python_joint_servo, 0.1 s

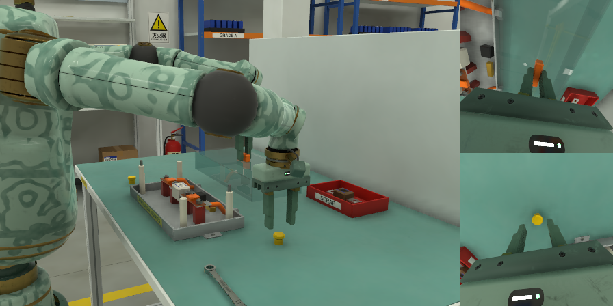R joints 89 51 -94 95 110 -93 -17, 517 -285 51, 0 0 -100, -100 1 0, 42. L joints 102 1 -105 51 130 -96 -12, 603 23 116, 0 0 -100, 100 0 0, 14. Torso joints 285. Base. Camera 25 -1007 392, 45 87 -22, 89 -46 0
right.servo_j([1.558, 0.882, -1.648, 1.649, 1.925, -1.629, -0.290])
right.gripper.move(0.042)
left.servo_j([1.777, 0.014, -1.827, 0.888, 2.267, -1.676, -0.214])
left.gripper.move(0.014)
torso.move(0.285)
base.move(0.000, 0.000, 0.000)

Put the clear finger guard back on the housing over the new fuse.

right.servo_j([1.558, 0.883, -1.648, 1.651, 1.925, -1.629, -0.289])
left.servo_j([1.791, 0.018, -1.822, 0.897, 2.279, -1.691, -0.204])
left.gripper.move(0.000)
